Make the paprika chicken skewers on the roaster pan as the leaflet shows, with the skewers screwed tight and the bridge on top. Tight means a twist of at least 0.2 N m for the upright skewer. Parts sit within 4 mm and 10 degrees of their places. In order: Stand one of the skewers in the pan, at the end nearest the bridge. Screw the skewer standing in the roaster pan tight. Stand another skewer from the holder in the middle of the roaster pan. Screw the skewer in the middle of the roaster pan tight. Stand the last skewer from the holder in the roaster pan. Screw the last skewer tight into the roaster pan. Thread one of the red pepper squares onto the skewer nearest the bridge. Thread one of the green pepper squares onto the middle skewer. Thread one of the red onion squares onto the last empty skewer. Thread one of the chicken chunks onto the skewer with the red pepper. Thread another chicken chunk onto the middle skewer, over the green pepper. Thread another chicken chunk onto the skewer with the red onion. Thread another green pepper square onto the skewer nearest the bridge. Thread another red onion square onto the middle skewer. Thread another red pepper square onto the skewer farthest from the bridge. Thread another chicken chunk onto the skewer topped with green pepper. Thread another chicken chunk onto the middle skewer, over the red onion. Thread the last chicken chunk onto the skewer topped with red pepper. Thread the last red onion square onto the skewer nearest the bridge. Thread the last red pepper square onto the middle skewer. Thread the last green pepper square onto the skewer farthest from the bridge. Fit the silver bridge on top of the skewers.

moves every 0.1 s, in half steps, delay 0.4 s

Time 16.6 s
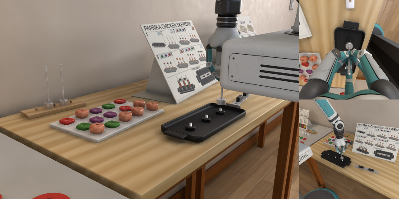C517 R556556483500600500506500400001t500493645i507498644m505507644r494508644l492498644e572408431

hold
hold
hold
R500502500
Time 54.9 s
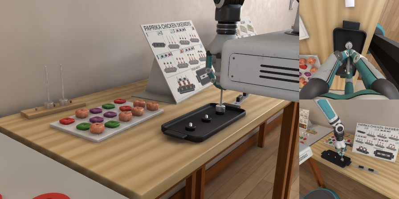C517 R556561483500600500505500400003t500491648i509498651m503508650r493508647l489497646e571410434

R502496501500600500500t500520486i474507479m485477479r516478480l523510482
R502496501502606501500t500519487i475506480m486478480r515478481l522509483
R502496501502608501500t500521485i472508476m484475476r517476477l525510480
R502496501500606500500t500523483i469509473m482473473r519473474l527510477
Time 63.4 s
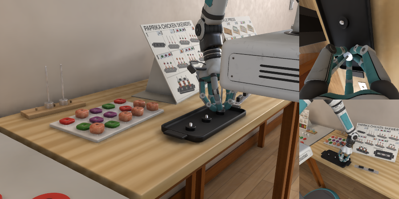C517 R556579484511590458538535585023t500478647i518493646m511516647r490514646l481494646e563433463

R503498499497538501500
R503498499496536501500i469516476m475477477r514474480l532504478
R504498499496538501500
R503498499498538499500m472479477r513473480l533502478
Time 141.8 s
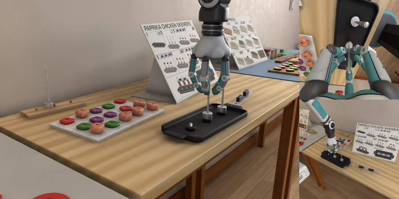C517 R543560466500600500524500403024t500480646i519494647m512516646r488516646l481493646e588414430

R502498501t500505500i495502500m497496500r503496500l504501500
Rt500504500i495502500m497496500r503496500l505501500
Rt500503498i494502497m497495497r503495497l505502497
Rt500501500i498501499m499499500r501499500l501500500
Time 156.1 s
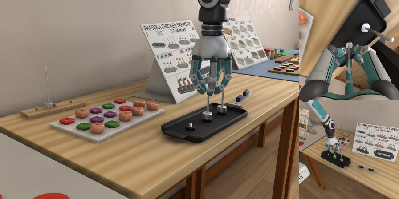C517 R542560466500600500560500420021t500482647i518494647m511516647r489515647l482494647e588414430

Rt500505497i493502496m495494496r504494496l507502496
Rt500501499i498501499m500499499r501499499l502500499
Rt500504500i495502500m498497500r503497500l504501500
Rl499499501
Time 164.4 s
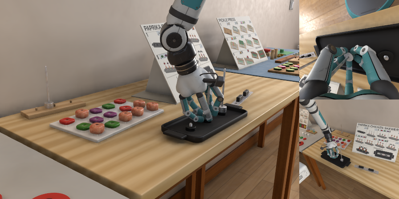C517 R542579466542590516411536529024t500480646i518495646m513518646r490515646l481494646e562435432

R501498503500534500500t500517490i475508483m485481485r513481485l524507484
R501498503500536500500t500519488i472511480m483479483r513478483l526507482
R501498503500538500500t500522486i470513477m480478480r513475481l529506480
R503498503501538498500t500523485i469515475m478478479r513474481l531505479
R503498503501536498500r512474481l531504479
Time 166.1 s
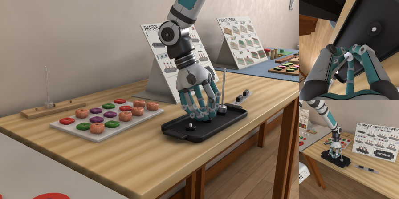C517 R542579467539590482457536583024t500480646i516490647m519511645r495516644l482498645e565439443

Rm500501500r499500500l499499500
Rm501501500r499500500
Rt500500499i500501499m501502500r498500499l499499499
Rt500498499i502500499m502503500r497502499l498498499
Rt500493500i508499499m502508501r492505501l493495500
R502500501500502500500t500491500i511500499m500510501r489508502l491493501
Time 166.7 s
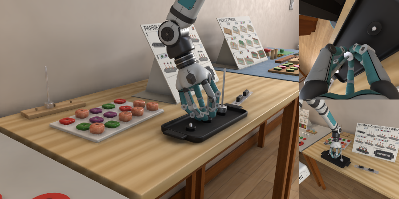C517 R542579467540590482458536583027t500477647i519489647m520512645r495518644l480498646e565439443

Rt500494500i509501500m498508501r490506502l493494501
Rt500498500m498505501r494503502l497497501
Ri501501501m498504501
Rm498505502
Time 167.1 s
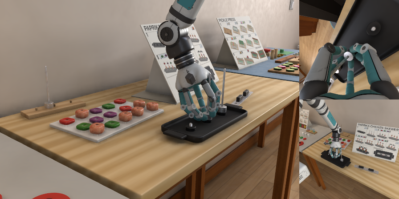C517 R542579467540590481459536584032t500475646i521489646m521515645r492520644l477496645e565439443

hold
R503496499m499505501
R503486499498500495500m500505501
R502470501496500492500m501504501
R502448501499500497500m501500500
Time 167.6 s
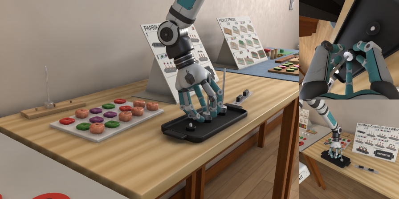C517 R542579467540590481459536584044t500469646i529490647m518522646r482525647l471491646e565440443

R504430499504500508500m501498500
R507424498508500518500
R509422499513500528500
R509422499516500533500
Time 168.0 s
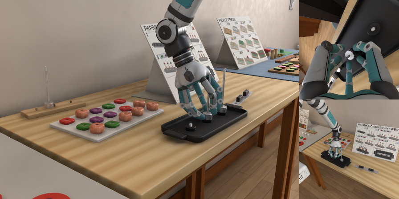C517 R542576467543588480460538583046t500469646i529490647m517527647r482525647l471491646e565439443

R507422498516500533500
R507424498514500531500
R507428498512500530500
R507442498511500523500
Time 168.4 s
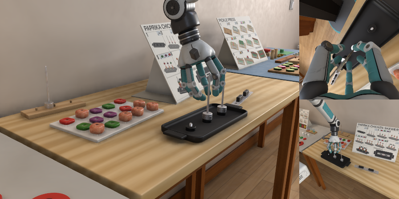C517 R542561466531594485456528585046t500469646i529490647m518525647r482525647l471491646e576424436

R504458499508500518500
R504478501
hold
R502500501
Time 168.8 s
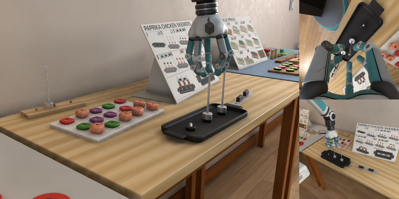C517 R543545466508600496452507587046t500469646i529490647m518525647r482525647l471491646e594410424

hold
hold
hold
hold
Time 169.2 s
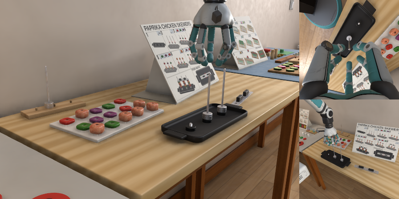C517 R543539466500600500451500587046t500469646i529490647m518525647r482525647l471491646e600407420

R504500499
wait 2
R503498499
hold
R503494499
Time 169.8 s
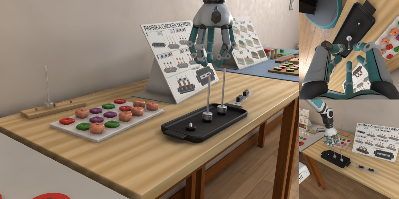C517 R543540466500600500451500587046t500469646i529490647m518525647r482525647l471491646e600407420

R502484501
R504476501
R504474499
R503482499
R503490499
hold
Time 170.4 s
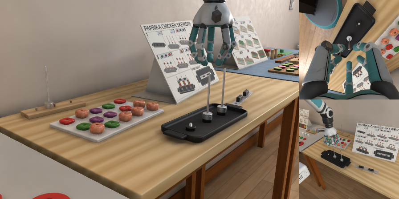C517 R543538466500600500451500587046t500469646i529490647m518525647r482525647l471491646e601406419

hold
hold
B502500500
B509499500
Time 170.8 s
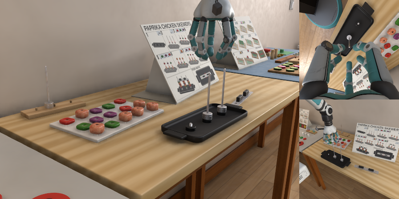C517 R543535466500600500451500587046t500469646i529490647m518525647r482525647l471491646e603405418

B518498500
B527498501
B535497501
B542496501
B547496501
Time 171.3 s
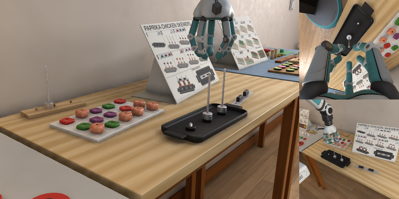C517 R542534467500600500451500587046t500469646i529490647m518525647r482525647l471491646e602405419

B550496501
B550496501
B549496501
B546496501
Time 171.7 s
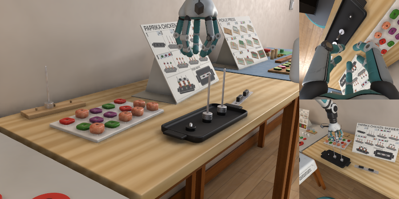C517 R532535477500600500451500587046t500469646i529490647m518525647r482525647l471491646e592405429

B542496500
B536497500
B528498501
B518499501
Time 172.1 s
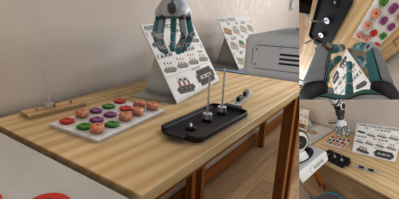C517 R516535492500600500451500587046t500469646i529490647m518525647r482525647l471491646e576405444

B509499500
hold
hold
hold
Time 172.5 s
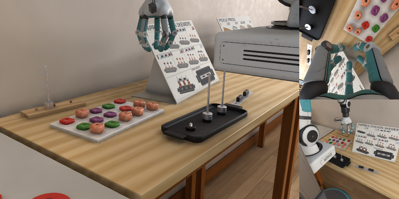C517 R504535503500600500451500587046t500469646i529490647m518525647r482525647l471491646e565405454

hold
hold
hold
hold
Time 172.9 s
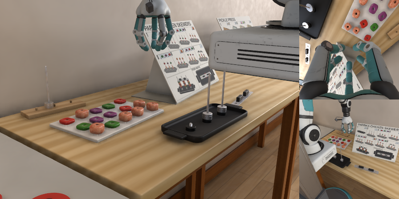C517 R503535504500600500451500587046t500469646i529490647m518525647r482525647l471491646e563405456

R488500498t500502500i497501500m498497500r501498500l502500500
R468502494t500505500i495502500m496495500r503496500l504501500
R440504490500498500500i495502499
R415504487500496500500t500505500i495502499m497496499r503496500l504501500
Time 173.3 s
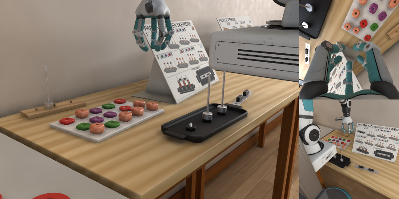C517 R503535504500600500451500587046t500469646i529490647m518525647r482525647l471491646e563405456

R400506486500496500500t500504500i497501500r502496500l504501500
R397506485499496502500t500504499i493503498m495494497r504494498l506502498
R399506486499494502500t500501500i500501500m499499500r501499500l501500500
R399506484t500501500i498501500m499499500r501498500l501500500
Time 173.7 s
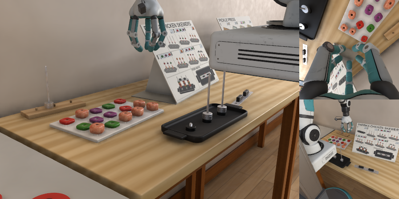C517 R496535503500600500450500587038t500473646i525491647m515521647r484522647l474492646e559407458

R399506484499496502500t500500501i502499501m502502501r499501501
R397506485501496503500m501501501l500500501
R398506488501496503500
R399506486499496502500
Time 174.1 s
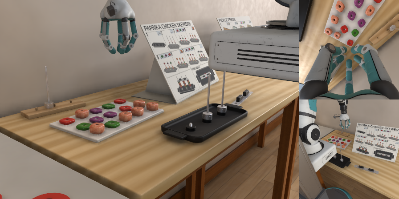C517 R473537500501600500447501585027t500477646i520494646m512517645r487517646l479493645e545414461

R399506486499496502500
R401506484499496502500
R411506486499496502500
R427504490501496503500
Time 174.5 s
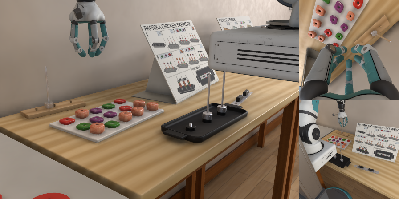C517 R450539497501600500445500584029t500477647i522493647m513518647r487518647l478493647e531423462

R452502493
R474498497
R490498498
hold
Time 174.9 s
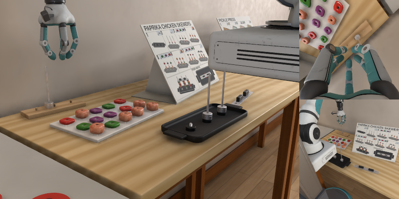C517 R429541494501600499443501582030t500477647i522493647m513519647r487518647l478493647e517437463

hold
hold
hold
hold
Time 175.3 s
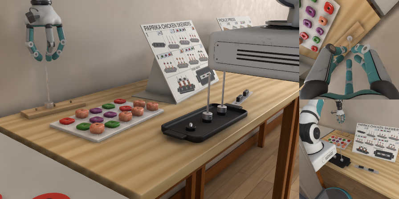C517 R421541492500600500442500581030t500477647i522493647m513519647r487518647l478493647e513444463

hold
R500508500
R498522499t500503500i498501500m499498500r501499500l502501500
R499544497t500505500i495502500m497496500r503496500l505502500
R503560499t500506497i492503496m495493496r505493496l508503496
R504566500t500502500i499500500m499499500r501499500l501500500
R504560501t500502499i498501499m499498499r501498499l502501499
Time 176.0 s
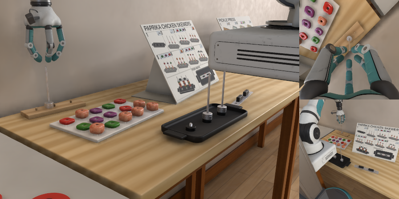C517 R420543492500600500442500581029t500477647i522493647m513518647r487518647l478493647e512444463

R502544501t500507497i492502496m495493496r505493496l508503496
R502528501t500500501i501500501m500501501r500501501l499500501
R504512500t500501500i499500500m499499500r501499500l501500500
Rt500495502i504499503m503504503r497504503l496498503
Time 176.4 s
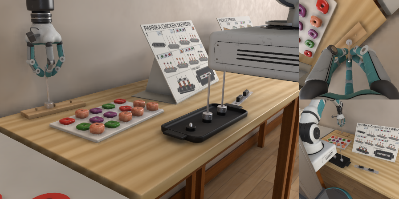C517 R420557492500600500442500581020t500482646i517495646m511514646r489514646l483494646e509451464

hold
Rt500500501m501501501r499501501l499500501
Rt500504501i497501501m498497501r502497501l503501501
Ri496501500l504502500
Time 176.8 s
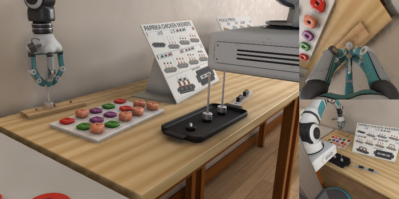C517 R420562492500600500442500581015t500485646i515495645m509513645r491513645l485495645e508453464

Rt500505500i495501500m497496500r503496500l505502500
Rt500505500i494502500m497495500r503495500l506502500
Rt500506497i493502496m495494496r505494496l507502496
Rt500502499i499501499m499498499r501498499l502500499
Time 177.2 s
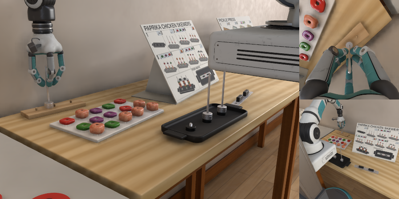C517 R420561492500600500442500581014t500485647i515495647m509512647r491512647l485495647e508453464

Ri498501499m499498499r501498499l502500499
Ri501500500
Rt500504498i495502497m496495497r503495497l505502497
Rt500507496i490503494m493491494r507491494l510504494
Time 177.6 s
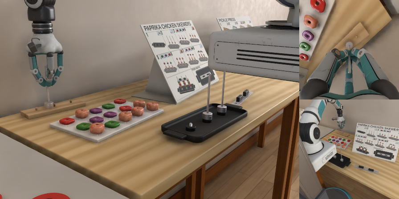C517 R420561492500600500442500581005t500490646i510497646m506509646r494509646l490497646e508453464

Rt500508496i489503494m493490493r507490493l511504493
Rt500507496i491503495m494492494r506492494l509503494
Ri492503495
Rm495493495r505493495l508503495
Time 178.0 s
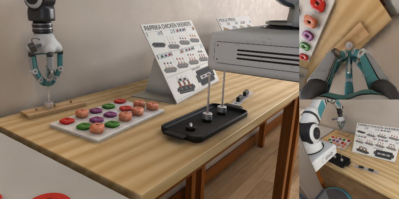C517 R420561492500600500442500581003t500490646i509497645m506508646r494508646l491497646e508453464

R503496499t500505497i493502496r505494495l507503496
R503488499m496494495
R502476501l507502496
R504462501
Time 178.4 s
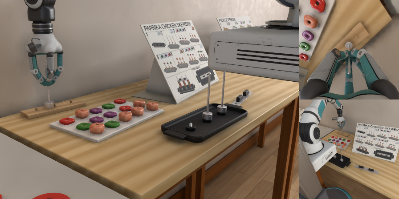C517 R420561492500600500442500581001t500491646i508497645m505507646r495507646l492497645e508453464

R504450501
R504438500t500506496m495493495r505493495l508503495
R503430499
R503442499i492503495
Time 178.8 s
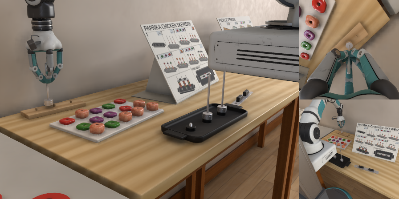C517 R420558492500600500442500581002t500491646i508497645m505507645r495507645l491497645e508452464

R502462501t500507496m494492494r506492494l509503494
R504480501i490503494m494491494l510503494
Rr507491494
hold
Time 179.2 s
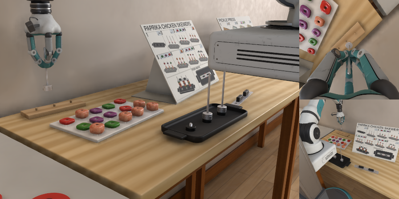C517 R420546492499600500442499581002t500491645i508497645m505507645r495507645l492497645e511446463

hold
B498502500
B494506500
Ri491503494m494492494r506492494l509503494 B487513500
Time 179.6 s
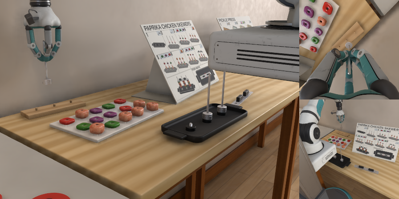C517 R420542492500600500442500581001t500491645i508497645m505507645r495507645l492497645e512445462

B481519500
B475525500
B470530500
B465535500
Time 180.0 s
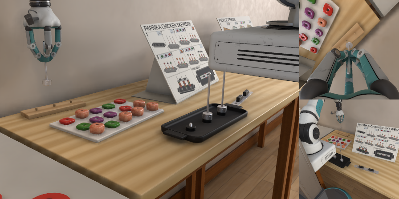C517 R420543490500600500442500581001t500491645i508497645m505507645r495507646l492497645e512445461

B463537500
B462538500
B462538500
B463537500
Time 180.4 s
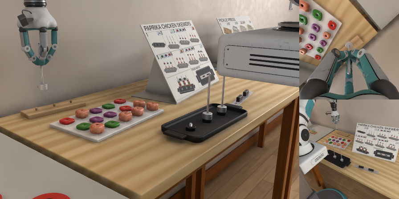C517 R422542474500600500442500581001t500491645i508497645m505507645r495507646l492497645e514444447

B466534500
B469531500
B474526500
B480520500
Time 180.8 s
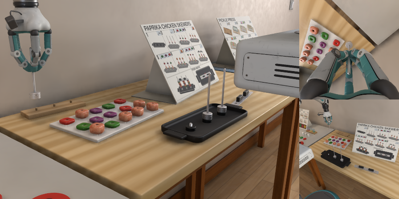C517 R425542448500600500442500581001t500491645i508497645m505507645r495507646l492497645e516445418

B486514500
Rm495493495l508502495 B492507500
hold
hold
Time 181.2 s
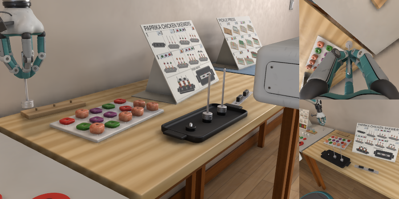C517 R426542433500600500442500581001t500491645i508497645m505507645r495507646l492497645e518445405

hold
hold
hold
hold
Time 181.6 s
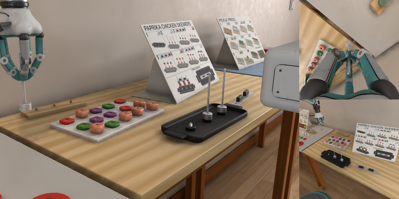C517 R427542429500600500442500581001t500491645i508497645m505507645r495507646l492497645e518445400

hold
R506498500500498500500
R518498503500488500500
R536496507500474500500
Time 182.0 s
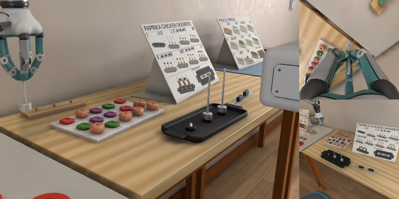C517 R427542429500600500442500581001t500491645i508497645m505507645r495507646l492497645e519445400

R563496513500450500500
R587498518500430500500
R601498521500418500500
R605498522500414500500
R607500523500414500500
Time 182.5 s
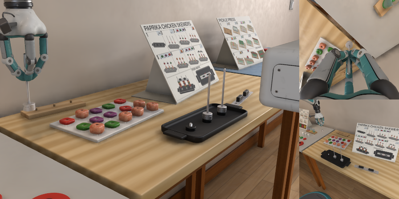C517 R430543430500600500434500575001t500491645i508497645m505507645r495507646l492497645e521442400

R607500521501414498500
R606500520501412498500
R605500522501412498500
R605500522501414498500
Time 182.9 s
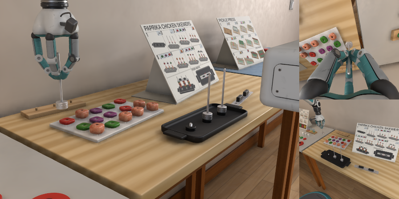C517 R450543434499600500404499527001t500491645i508497645m505507645r495507646l492497645e532428400

R606500520501414498500
R606500520500412500500
R605498522500412500500
R605498522503414499500
